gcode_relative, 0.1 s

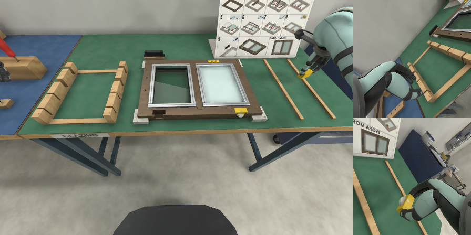R 631 -527 80, 0 0 -100, 36 -93 0, 39, tips 13 14 104, 18 65 105, 3 65 105. L 443 402 204, 0 0 -100, -100 0 0, 24, tips 13 -21 105, 17 -58 105, 3 -58 105. Base. Camera 183 -2 431, 56 -2 -83, -3 -100 1

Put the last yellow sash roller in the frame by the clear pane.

T1 G91 G1 X-3.6 Y12.4 Z3.7 A-0.1 B-0.1 C4.0 S23.9
T2 G91 G1 X0.0 Y0.0 Z0.0 A0.0 B0.0 C0.0 S24.0
